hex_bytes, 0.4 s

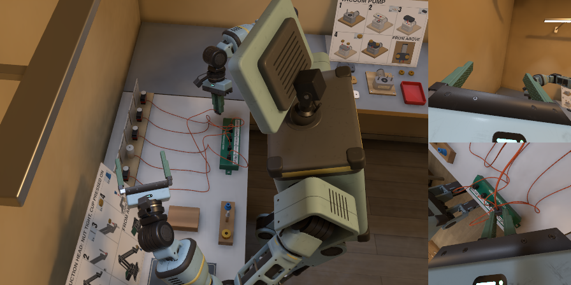R 61 1303 1165, 10 92 -39, -75 33 57, 15. L -164 995 701, -25 -34 91, 96 6 28, 110. Base. Camera 1462, 3 79 61, 100 -3 0

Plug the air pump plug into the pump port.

5C381B8227F49EC4FFFFF800800800800800800000800800800
